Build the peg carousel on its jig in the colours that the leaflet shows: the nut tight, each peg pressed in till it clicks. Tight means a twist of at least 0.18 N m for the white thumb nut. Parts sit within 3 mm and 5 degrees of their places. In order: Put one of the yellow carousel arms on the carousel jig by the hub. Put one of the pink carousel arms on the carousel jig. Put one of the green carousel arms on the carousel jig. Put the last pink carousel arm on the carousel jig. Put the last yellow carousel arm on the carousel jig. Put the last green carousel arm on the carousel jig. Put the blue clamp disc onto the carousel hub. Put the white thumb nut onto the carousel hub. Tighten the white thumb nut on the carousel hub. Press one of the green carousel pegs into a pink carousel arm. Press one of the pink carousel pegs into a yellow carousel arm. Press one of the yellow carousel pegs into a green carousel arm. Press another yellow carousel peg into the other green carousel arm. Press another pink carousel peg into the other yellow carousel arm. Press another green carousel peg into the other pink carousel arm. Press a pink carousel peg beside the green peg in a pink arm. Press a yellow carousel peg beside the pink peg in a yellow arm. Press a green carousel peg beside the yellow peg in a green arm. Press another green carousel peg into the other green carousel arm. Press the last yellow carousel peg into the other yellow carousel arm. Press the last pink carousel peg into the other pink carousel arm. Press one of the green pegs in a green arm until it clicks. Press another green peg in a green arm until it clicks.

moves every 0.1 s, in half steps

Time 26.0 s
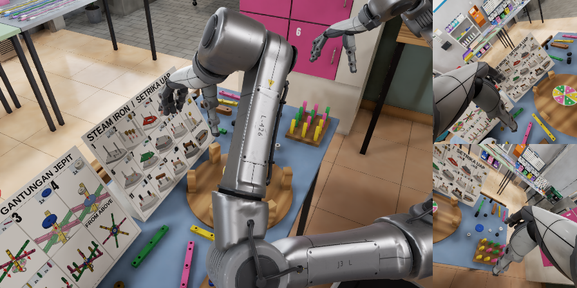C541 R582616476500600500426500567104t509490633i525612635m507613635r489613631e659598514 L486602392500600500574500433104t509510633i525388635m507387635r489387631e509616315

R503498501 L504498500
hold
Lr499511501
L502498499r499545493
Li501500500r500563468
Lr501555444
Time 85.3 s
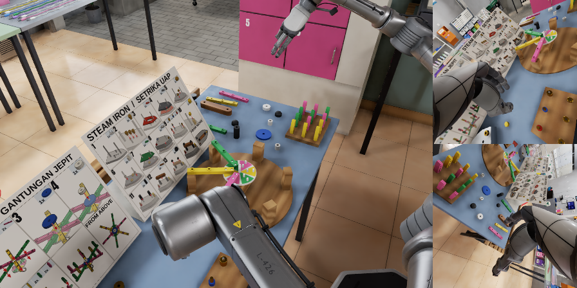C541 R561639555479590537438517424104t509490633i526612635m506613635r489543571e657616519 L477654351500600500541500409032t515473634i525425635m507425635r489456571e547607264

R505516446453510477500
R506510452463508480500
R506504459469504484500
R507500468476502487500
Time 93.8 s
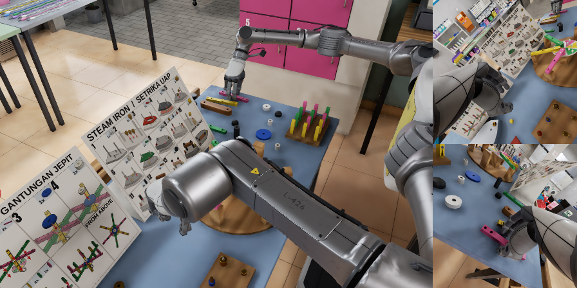C541 R515694556498600496454495412031t515527634i525574636m506575635r489544571e606636555 L477638353500600500561500421032t515473634i525425635m507425635r489456571e565591285

hold
hold
Rt500503500i500498500m500498500
Rt501506500i500495500m500495500
hold
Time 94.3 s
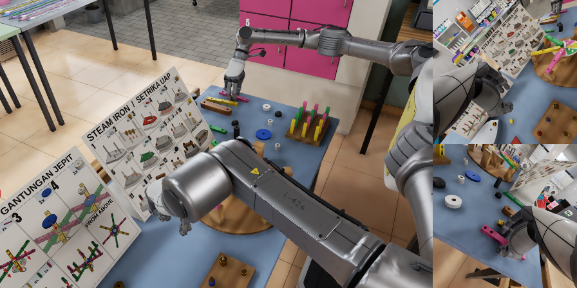C541 R515694556498600496454495412027t515529634i525573636m506573635r489544571e606636555 L477638353500600500561500421032t515473634i525425635m507425635r489456571e565591285

Rt501505500i500495500m500495500
Rt501505500i500495500m500495500
Ri500495500m500495500
Rt501505500i500494500m500495500
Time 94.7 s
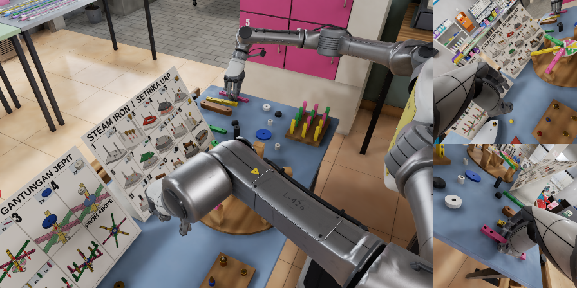C541 R515694556498600496454495412015t516535635i525566636m506567635r489544571e606636555 L477638353500600500561500421032t515473634i525425635m507425635r489456571e565591285

Rt500502500i500496500m500495500
Rt500500499i500500499m500495500
Rt501507498i500496499m500498499
Rt502519494i499491497m500494496r500500497
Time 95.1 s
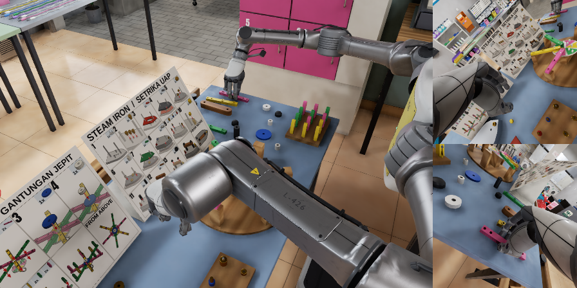C541 R515694556498600496454495412013t516534634i526565635m506563636r489544571e606636555 L477638353500600500561500421032t515473634i525425635m507425635r489456571e565591285

Rt503529489i498486495m500490494
Rt503530488i497485494m499488493r500500497
Rt503528488m499487494r500500497
R504494501t503528489r500500497
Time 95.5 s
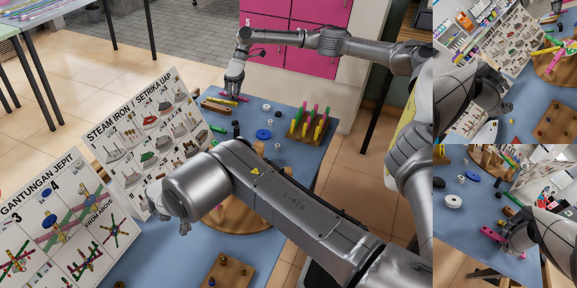C541 R515694556498600496454495412010t516537634i526564635m506563635r489544567e606636555 L477638353500600500561500421032t515473634i525425635m507425635r489456571e565591285

R504490501t503528488r500500497
R504480499t503528488r500501497
R504470499t503528488r500501497
R506458498t503528489r500501497
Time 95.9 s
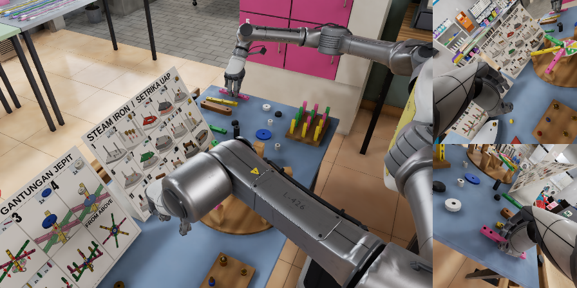C541 R515690556498600496454495412010t516537634i526564636m506563635r489545563e607634556 L477638353500600500561500421032t515473634i525425635m507425635r489456571e565591285

R507448496t503528489r500501497e504472507
R505436496t503528489e502466506
R505428496t503528489r500501499e499464504
R506422494500504500500t503528489e509464508
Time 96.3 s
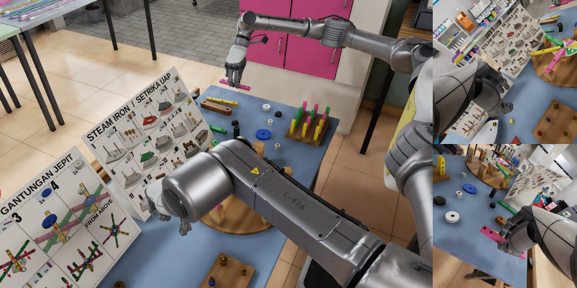C541 R516677555498600496454495412010t516537634i526564636m506563635r489546561e609627558 L477638353500600500561500421032t515473634i525425635m507425635r489456571e565591285

R510420493500512500500t503528488e517464514
R510430472498520501500t503528488e531470518
R508444447498526501500t503528488
R507470431500530500500t503528489
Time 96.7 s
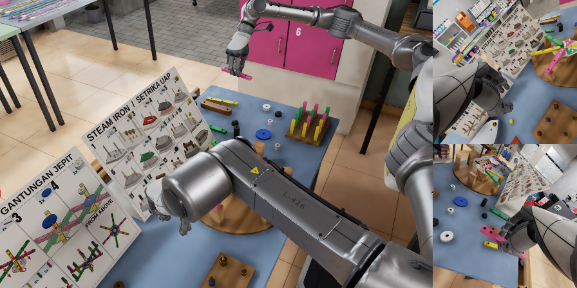C541 R517662549497600497441496419010t516537634i526564636m506563635r489546561e616620562 L477638353500600500561500421032t515473634i525425635m507425635r489456571e565591285

R506488425500532500500t503528489
R504496427498532501500t503528489
R507498431498532501500t503528489
R508498432498532501500t503528489
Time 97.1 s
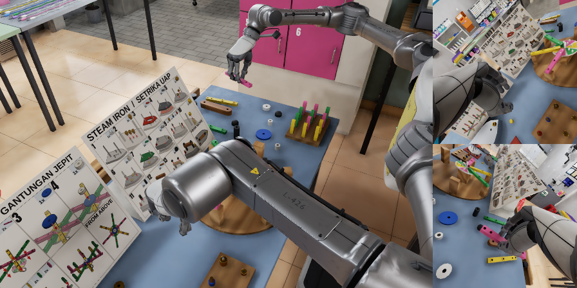C541 R518660535497600498425496434010t516537634i526564636m506563635r489546561e623618565 L477638353500600500561500421032t515473634i525425635m507425635r489456571e565591285

R505498436501532502500t503528488
R505498436501532502500t503528488e500492500
R505498436498532501500t503528488e493496498
R505498437498532501500t503528489
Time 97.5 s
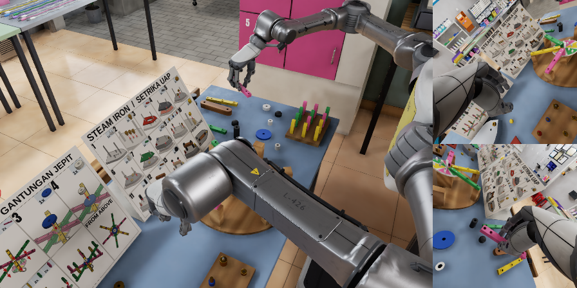C541 R518660518497600499410496457010t516537634i526564636m506563635r489546561e624616565 L477638353500600500561500421032t515473634i525425635m507425635r489456571e565592285

R506498439498532501500t502527489
R507500441498532501500t502527489
R507500441500532500500t502528489
R504500440500532500500t502528489
